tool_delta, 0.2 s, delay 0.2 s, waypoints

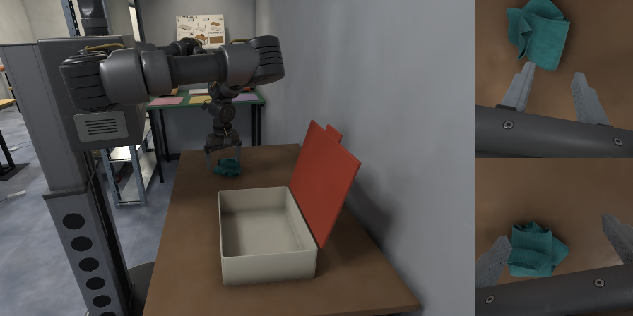R -65 453 926, -3 99 13, -89 3 -45, 106. L -59 422 1121, 8 91 -40, -17 41 90, 44. Base. Camera 546, -1 43 90, 100 3 0

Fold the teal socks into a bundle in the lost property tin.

R428446523501496527503 L498580448484501500505 B500500500
